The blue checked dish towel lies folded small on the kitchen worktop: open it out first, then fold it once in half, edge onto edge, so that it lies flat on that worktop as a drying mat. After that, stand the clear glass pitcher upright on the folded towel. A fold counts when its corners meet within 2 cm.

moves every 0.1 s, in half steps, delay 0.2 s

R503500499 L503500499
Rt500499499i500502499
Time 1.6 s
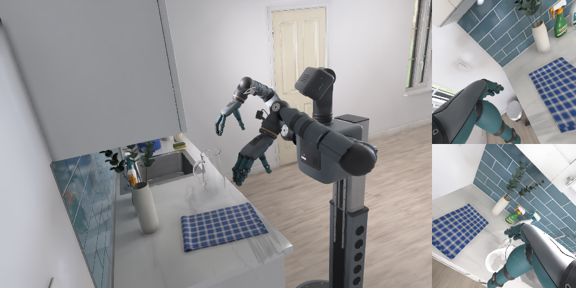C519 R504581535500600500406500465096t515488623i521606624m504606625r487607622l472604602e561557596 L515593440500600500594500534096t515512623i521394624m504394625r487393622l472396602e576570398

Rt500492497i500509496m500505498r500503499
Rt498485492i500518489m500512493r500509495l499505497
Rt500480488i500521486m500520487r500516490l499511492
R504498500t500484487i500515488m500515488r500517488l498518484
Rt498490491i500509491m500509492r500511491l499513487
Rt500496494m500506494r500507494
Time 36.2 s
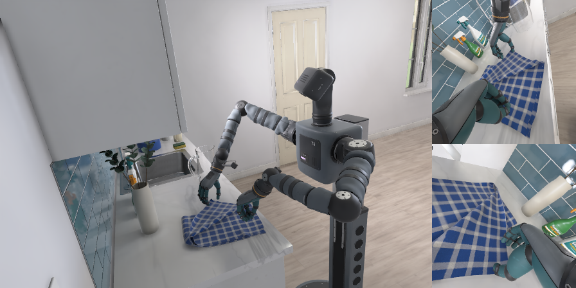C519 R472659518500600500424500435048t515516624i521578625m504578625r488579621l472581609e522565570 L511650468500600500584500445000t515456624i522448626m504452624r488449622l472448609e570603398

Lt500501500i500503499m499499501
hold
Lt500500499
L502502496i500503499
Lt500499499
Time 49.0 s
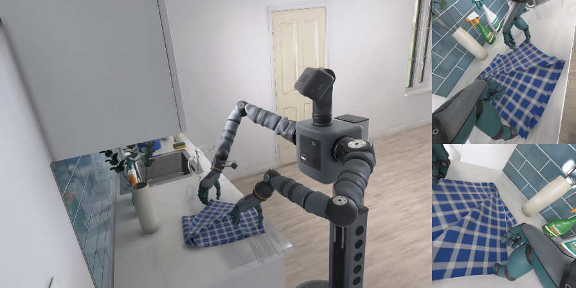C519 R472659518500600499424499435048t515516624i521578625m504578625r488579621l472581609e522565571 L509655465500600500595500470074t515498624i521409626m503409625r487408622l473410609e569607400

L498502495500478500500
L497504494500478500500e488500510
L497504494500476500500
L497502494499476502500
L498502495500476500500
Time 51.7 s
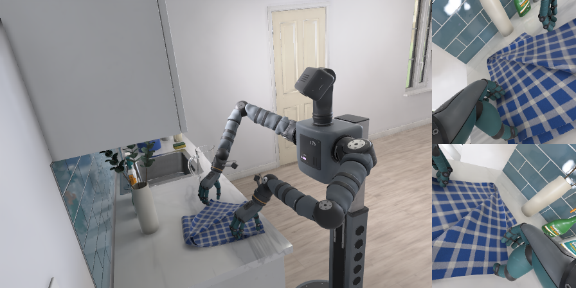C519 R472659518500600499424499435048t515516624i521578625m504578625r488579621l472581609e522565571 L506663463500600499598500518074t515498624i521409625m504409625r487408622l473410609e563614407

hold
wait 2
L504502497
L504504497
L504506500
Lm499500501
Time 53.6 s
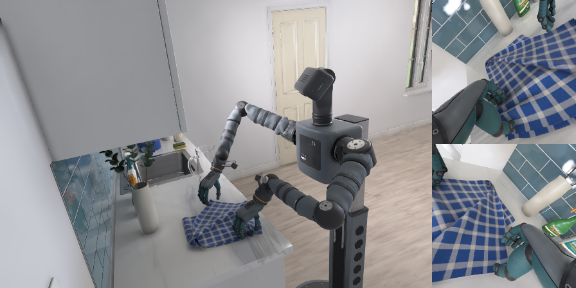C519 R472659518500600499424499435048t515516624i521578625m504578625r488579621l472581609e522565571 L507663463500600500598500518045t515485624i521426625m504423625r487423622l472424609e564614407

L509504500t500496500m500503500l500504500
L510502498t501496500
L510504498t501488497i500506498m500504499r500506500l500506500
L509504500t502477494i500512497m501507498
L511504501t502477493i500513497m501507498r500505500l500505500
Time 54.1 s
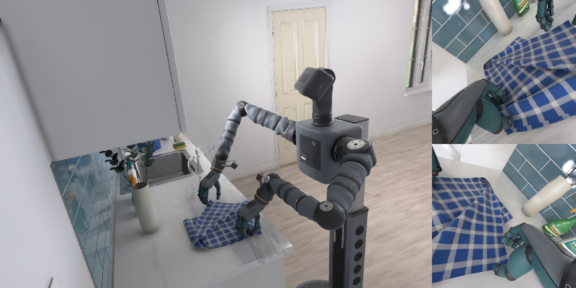C519 R472659518500600499424499435048t515516624i521578625m504578625r488579621l472581609e522565571 L509663463500600500598500518031t515477625i521431625m504431625r487431621l472429609e564615407

L509502500t501488497i500508499r500503500l500503500
L510502498t501498500i500504500m500503500r500504500l500504500
L510502498t500503501i500502500m500502500
L510504498t500504502m499502501r500503500l500503500
Lt500504501i500501500r500503500l500503500
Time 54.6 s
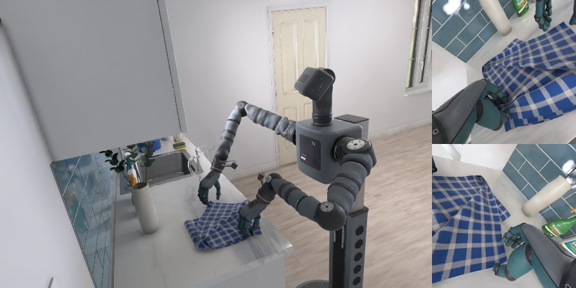C519 R472659518500600499424499435048t515516624i521578625m504578625r488579621l472581609e522565571 L510663464500600500598500518010t516462621i521438624m505437624r487439621l472437609e564615407

Lt500504502i500500501m500501501
hold
Lt500503501
Lm500501500r500501500l501501500
Lr500502500l500502500
hold
Ll500501500
L507504499500500500500t500503500i500498500m500499500r500498501l500498500
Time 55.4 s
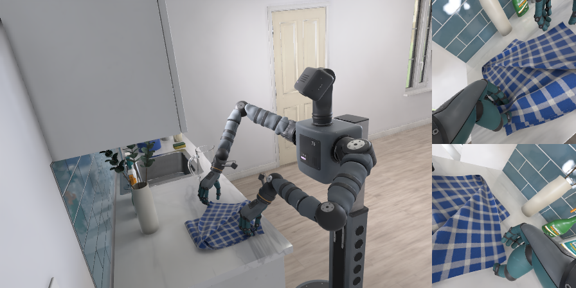C519 R472659518500600499424499435048t515516624i521578625m504578625r488579621l472581609e522565571 L511663464500600500598500518014t515468624i521439625m504438625r487444621l472442609e565615406

L509504500501500503500t500508501i500492501m500493501r500489501l499490501
L512504499500500504500t500514501i500485501m500486501r500482501l500481501
L512504499499500506500t500515501i500484500m500485500r500480500l499484501
L509504500t500514500i500487499m500486499r500487499l501489499
L509504500t500511500i500491499m500490499r500493499l501493499
L511504501t500509500i500498500m500497500
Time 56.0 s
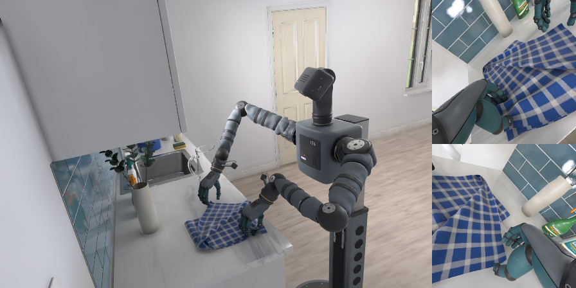C519 R472659518500600499424499435048t515516624i521578625m504578625r488579621l472581609e522565571 L512663464496600500598504518037t515478624i521426626m504427626r487427622l471426611e566616406

L512504499t500507500i500501500m500501500
L512504499
L511504501t500495500m500499500r500503500l500503500
L511504501t501489500i500503500m500500501
L511504501t501484499i500505500m500501500
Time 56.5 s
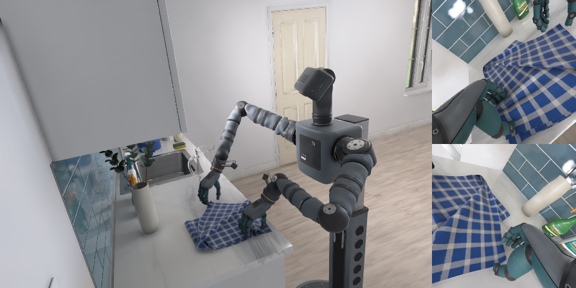C519 R472659518500600499424499435048t515516624i521578625m504578625r488579621l472581609e522565571 L513663464496600500598504518053t515488624i521420625m504420625r487420621l472419610e566616406

L509504500
L507504499t501493499i500504500m500503500r500503500l500502500
L507504499m500503500r500504500l500504500
Lt500501501r500504500
L505502498t500502501r500503500l500503500
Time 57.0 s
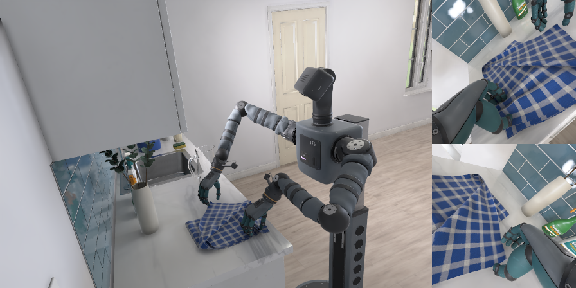C519 R472659518500600499424499435048t515516624i521578625m504578625r488579621l472581609e522565571 L515663464496600500598504518036t515473623i521424625m504421625r487424622l472422610e566617406

Lt500503501r500502500
Lm500501500r500502500l500502500
hold
Lt500504501i500501500
L507504499499500502500t500507501i500498500m500498500r500496500l500496501
L509504500t500514501i500492500m500493500r500488501l501492501
L510504498t500519501i500488501m500489501r500484500l500485499
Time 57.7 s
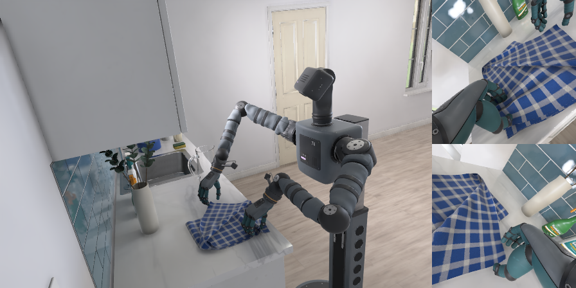C519 R472659518500600499424499435048t515516624i521578625m504578625r488579621l472581609e522565571 L515663464496600500598504518034t515474624i521425625m504424625r487429621l472427610e566617405

L510504498t500518500i500490500m500491500r500487500l501490499
L510504498t500516500m500495500
L512506499t501513500l500498500
Lt501510500l500498500
L511504501l500498500
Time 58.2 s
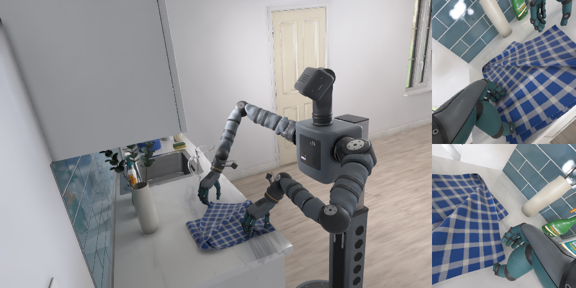C519 R472659518500600499424499435048t515516624i521578625m504578625r488579621l472581609e522565571 L516663465495600499598505518063t514491624i521413625m504413625r487413622l473413609e567617405

Lt501503499
hold
Lt501500500
Lt501498500
hold
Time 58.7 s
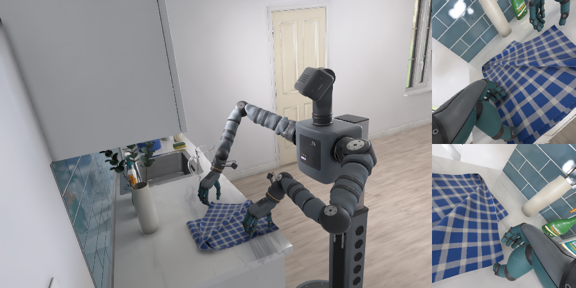C519 R472659518500600499424499435048t515516624i521578625m504578625r488579621l472581609e522565571 L518663465496600499598504518072t515499624i521412625m504413625r487412622l473412610e567617405

Lt501497500
Lt501495501i500504500m500503500r500502500l499500500
L504504497t500490501i500509500m500508500r500508500l499506500
Lt500485501i500513500m500512500r500512500l500509500
L505504498498500504500i500512500m500512500r500512500
L507504499t501488500i500506500m500510500r500510500l500508499
L509504500t501490500i500505500m500505500l500502499
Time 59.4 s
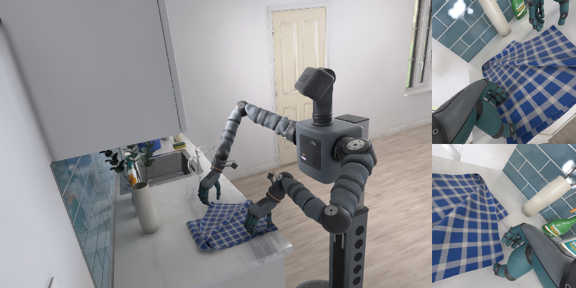C519 R472659518500600499424499435048t515516624i521578625m504578625r488579621l472581609e522565570 L518663465496600499598504518053t514491625i521423625m504422625r487421622l473420610e567617405

L509504500500500504500t501494500i500501500m500501500r500504500l500503500
L510502498t502488498i499508499m500504499r500506500l500506500
L510502498500498504500t503474493i499516496m500509497r500507500l500510500
L509502500t503468490i499520495m500512497l500509500
L511502501t502480494i500513497r500505500l500507500
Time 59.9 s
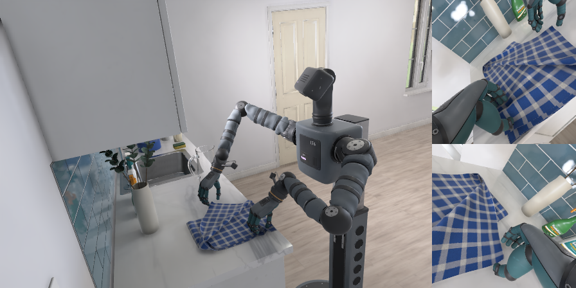C519 R472659518500600499424499435048t515516624i521578625m504578625r488579621l472581609e522565570 L520663465494600499598506518031t515477624i521432625m504430625r487432622l473428609e568618405

L511500501498502504500t500496499i500506499m500505500r500506500l500506500
L511502501t499504502i500503500m500503501r500506500l500506500
L511504501499500502500t499506503i500502501r500506500l500505500
L509502500t499507503l500504500
Lm500502501r500504500l500503500
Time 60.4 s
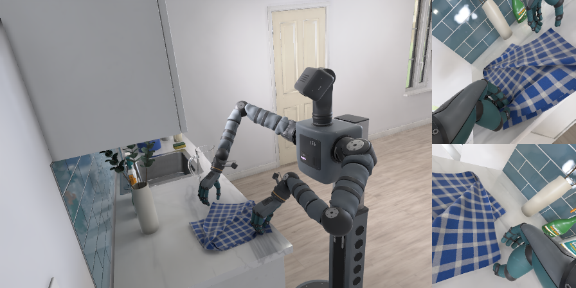C519 R472659518500600499424499435048t515516624i521578625m504578625r488579621l472581609e522565571 L522663465491600498598509517005t517461620i520442623m504440624r487441622l472439609e568619405

Lt499504502l500503500
Lt499503501r500503500
Li500500501m500501500l500502500
Lt499502501l500502500
hold
Lm500501500r500501499
Li501501500m500502500r500502499l500501500
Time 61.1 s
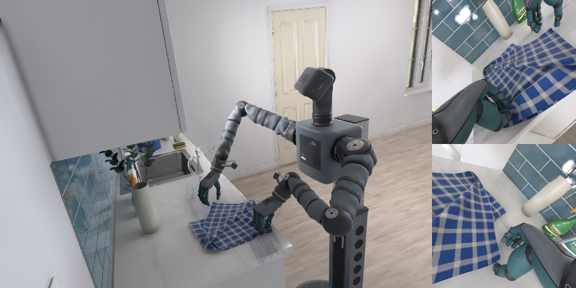C519 R472659518500600499424499435048t515516624i521578625m504578625r488579621l472581609e522565571 L522663466491600498598510518010t515468624i520443625m504442625r487447622l472445609e568619405

Ll500501500
R505498498500504500500
R508496497500512500500 Lr500501500l500501500
R511494497500520500500
R511492497500528500500
R511492497500532500500
R512490495500534500500
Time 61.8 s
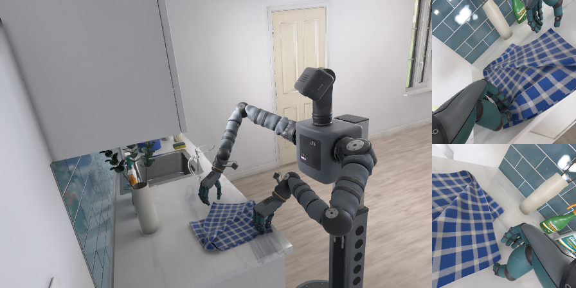C519 R473658518500600499418499442048t515516624i521578625m504578625r488579621l472581609e523568575 L522663466490600498598510518010t515468624i521444625m504443625r487449621l472447609e568619405

R514490496500534500500
R513490498500532500500
R511494497500530500500 Lm500501500
R509496496500526500500
R511498497500520500500 Lr500501500
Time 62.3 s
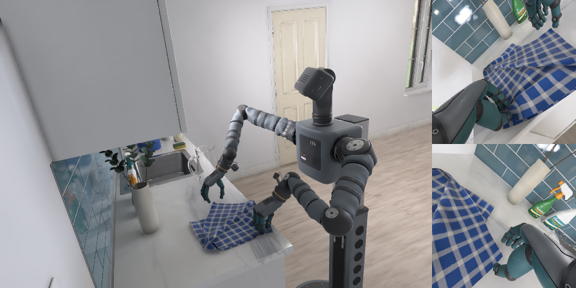C519 R475656517500600499404499470048t515516624i521578625m504578625r488579621l472581609e523571577 L522663466491600498598510518010t515469624i521444625m504444625r487449621l472447609e568619405

R509502496500518500500
R509506496502516501500 Ll501501500
R509506496500514500500
R509506496500514500500 Lm500501500
R510506498500516500500
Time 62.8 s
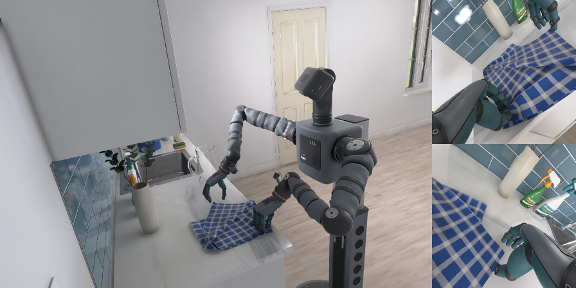C519 R477657517499600499400499490048t515516624i521578625m504578625r488579621l472581609e520571573 L522663466490600498598510518010t515469624i521444625m504444625r487450621l472448609e568619405

R510506498500516500500
R508506497500516500500e489510483
R508506497500516500500 Li500501500
R508506497500516500500
R509506496500514500500 Lm500501500
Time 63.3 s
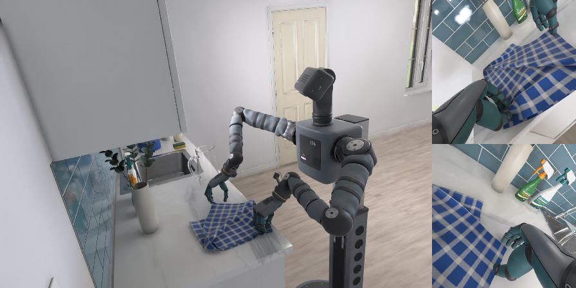C519 R479658516499600499400499505048t515516624i521578625m504578625r488579621l472581609e518572569 L522663466490600498598510518009t515469624i521444625m504444625r487450621l473448609e568619405

R508506497500514500500 Lt499500500
R505504498500510500500
hold
hold
hold
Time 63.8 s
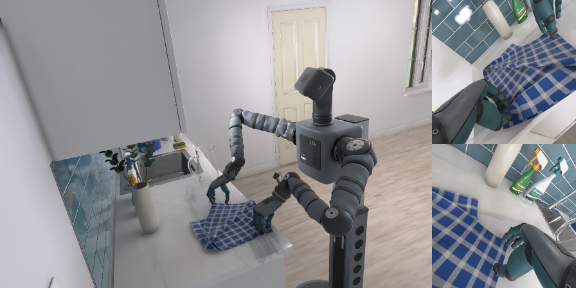C519 R480660515499600499402500518048t515516624i521578625m504578625r488579621l472581609e516573566 L522663466490600498598510518009t515469624i521445625m504444626r487450621l473448609e568619405

hold
hold
R502498501
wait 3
R503502499
R503506499
R504510500
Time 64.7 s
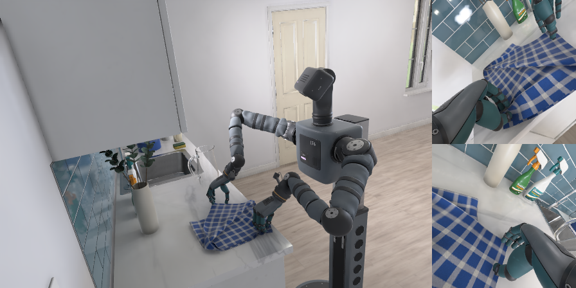C519 R480660516499600499402500518048t515516624i521578625m504578625r488579621l472581609e516573566 L522663466490600498598510518009t515469624i521445625m504444626r487450621l473448609e568619405

R504510500
R503510499
R503510499
R503512499
R503510499
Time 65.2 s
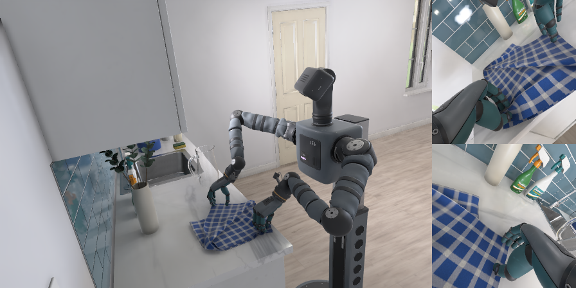C519 R480663516499600499402500518048t515516624i521578625m504578625r488579621l472581609e515574565 L522663466490600498598510518009t515469624i521445625m504444626r487450621l473448609e568619405

R503498499 L503500499500500500500
hold
hold
hold
Lt500499500
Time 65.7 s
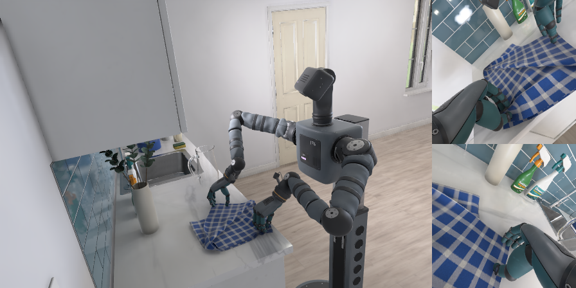C519 R480664515499600499402500518048t515515624i521578625m504578625r488579621l472581609e515575564 L522662466490600498598510517009t515469624i521445625m504444626r487450621l473448609e568619405

Lr500501500
R504500500m500501500 Lm500501499
R504504500 Ll500501500
R503508499
R503510499 Lm500501500
hold
R504510502
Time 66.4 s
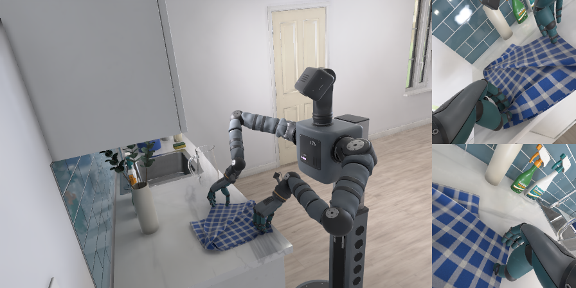C519 R480664515499600499402499518048t515515624i521578625m504578625r488579621l472581609e515575564 L522662466490600498598510517009t515469624i521445625m504445625r487451621l473449609e568619405

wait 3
Rt501505500i500495500m500496500r500495500l500495500
hold
Rm500496500r500495500l500495500
R504508502i500495500m500496500r500495500l500495500
Ri500495500m500496500r500495500l500495500
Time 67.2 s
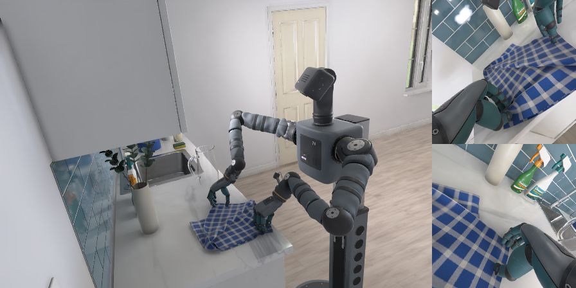C519 R480664515499600499402500518044t515516624i521575625m504575625r488575621l472577609e515575564 L522662465490600498598510518009t515468624i521445625m504445625r487451621l473449609e568619405

Rt500504500i500495500m500496500r500495500l500495500
Rt500505500i500495500m500496500r500495500l500495500
Ri500495500m500496500r500495500l500495500 Lm500501500
Rt500505500i500495500m500496501r500495500l500495500
Rt501505500i500495500m500496501r500495500l500495500 Li500501500
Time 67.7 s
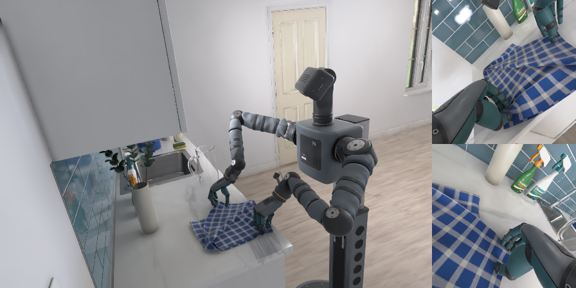C519 R480664515499600499402500518035t514519624i521569625m504569625r488567621l472569609e515575564 L522662465491600498598510518009t515469624i521445625m504445625r487451621l473449609e568619405

Rt501505500i500495500m500496500r500495500l500494500
Rt501506500i500495500m500495500r500495500l501494500
Rt500506500i500495500m500495500r500495500l501494500
Rt500507500i500495500m500496500r500495500l500494500
Rt500507500i500495500m500495500r500495500l500495500 Lm500502500
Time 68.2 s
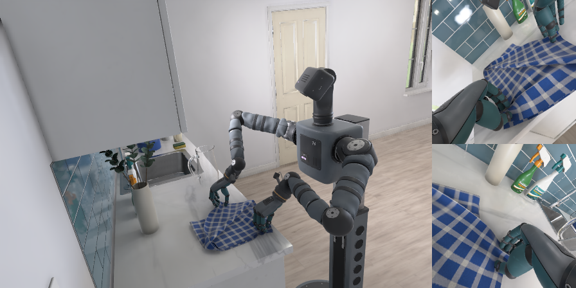C519 R480664515499600499402500518025t515522625i521562625m504563625r488560622l472561609e515575564 L522662465490600498598510518008t515469624i521445625m504445626r487451621l473449609e568619405

Rt501502500i500495500m500495500r500495500l500495500
Ri500495500m500495500r500495500l500494500
R501508503i500494500m500495500r500495500l500494500 Lt500499500i500501500r500501500
Ri500494499m500495500r500495500
Ri500494499m500495500r500496500 Ll500501500
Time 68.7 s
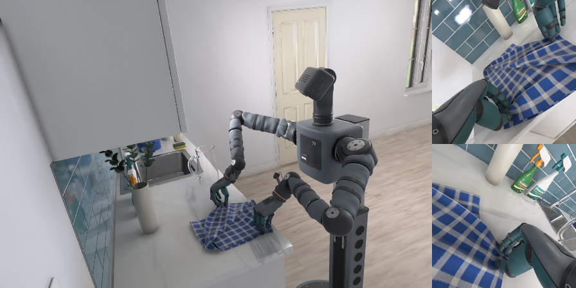C519 R480664515500600499402500518016t514524625i521554626m504555625r487552622l472552610e515575564 L522662465490600498598510518008t515469624i521445625m504446626r487451621l473449609e568619405

Ri500495499m500495500r500497500 Lt500498500i500501500
Rm500495500
Rt501519496i500495498m500498498 Lm500502499
Rt503532490i499489495m501495496 Li500502500r500501500
Rt505542483i498484492m501493495 Ll500501500
